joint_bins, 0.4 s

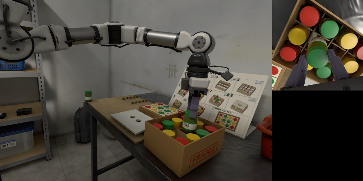R joints -11 104 100 88 76 81 -27, 722 -301 137, 0 0 -100, -73 -68 0, 40. Torso joints 598. Base. Camera 300 -546 302, 58 79 -22, 81 -58 6

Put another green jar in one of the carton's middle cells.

129 124 132 128 132 124 127 1 128 128 128 128
